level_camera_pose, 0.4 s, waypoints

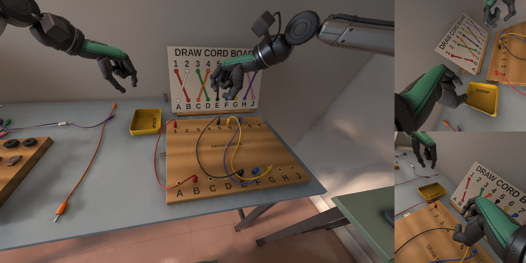R 79 195 371, -27 95 -12, -56 -6 82, 13, tips 17 27 107, 17 68 108, 7 43 75, -10 40 66, -21 39 60. L -207 192 398, 14 98 10, -63 17 -76, 12, tips 15 -28 124, 15 -66 126, 6 -43 74, -10 -40 66, -22 -39 60. Base. Camera 1164, 4 69 73, 100 -6 0
R520549343473595488444494582013t500500500i500500500m500500500r500500500l500500500 L448548350514598510437517424012t500500500i500500500m500500500r500500500l500500500 B500500500

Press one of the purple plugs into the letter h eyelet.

Rm500500499 L439550352504600505475505403012m500500499l500500499
